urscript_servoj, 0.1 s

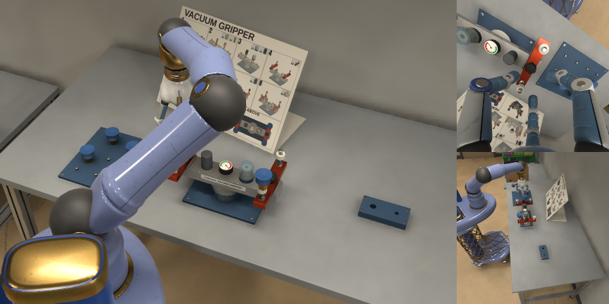R joints -90 -50 -92 110 -52 76 -43, 413 -208 213, -1 0 -100, 53 85 -1, 51, tips 0 -34 147, 29 16 147, -29 17 147. Torso joints 568. Base. Camera -682 -165 1145, 72 -10 -68, -13 -99 1
servoj([-1.5783, -0.8732, -1.6116, 1.9179, -0.9136, 1.3272, -0.7560])
rq_move(164)
set_thumb([0.000, -0.034, 0.147])
set_index([0.029, 0.016, 0.147])
set_middle([-0.029, 0.017, 0.147])
set_torso([0.568])
set_base([0.000, 0.000, 0.0000])

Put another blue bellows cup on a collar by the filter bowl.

servoj([-1.7218, -0.8709, -1.6554, 1.8716, -0.9066, 1.3159, -0.6782])
rq_move(163)
set_thumb([0.000, -0.033, 0.147])
set_middle([-0.030, 0.017, 0.147])
